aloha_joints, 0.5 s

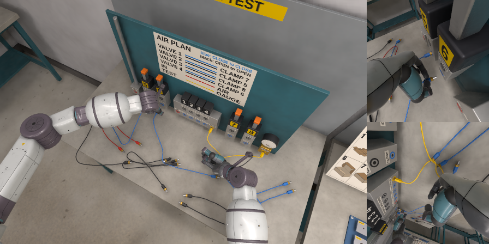R joints 91 54 -60 85 115 -63 118, 832 -206 927, 20 98 -3, 0 -3 -100, 9, tips 24 37 133, 26 79 136, 9 55 93. L joints 114 24 -85 70 62 -93 142, 937 110 869, 24 -34 -91, -2 -94 34, 0, tips 24 -44 133, 28 -71 136, 9 -56 78. Torso joints 377. Base. Camera 468 -347 1949, 40 25 -88, 49 -87 -3
[1.981, 0.411, -1.492, 1.226, 1.088, -1.631, 2.475, 0.00, 0.024, -0.044, 0.133, 0.028, -0.071, 0.136, 0.009, -0.056, 0.078, 1.584, 0.941, -1.045, 1.491, 2.015, -1.105, 2.066, 0.08, 0.024, 0.037, 0.133, 0.026, 0.079, 0.136, 0.009, 0.055, 0.093, 0.377, 0.000, 0.000, 0.000]

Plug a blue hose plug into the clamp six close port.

[1.983, 0.382, -1.484, 1.150, 1.090, -1.634, 2.461, 0.00, 0.024, -0.048, 0.132, 0.029, -0.065, 0.132, 0.009, -0.056, 0.078, 1.584, 0.941, -1.045, 1.493, 2.015, -1.104, 2.067, 0.08, 0.024, 0.037, 0.133, 0.026, 0.080, 0.135, 0.009, 0.055, 0.093, 0.377, 0.000, 0.000, 0.000]
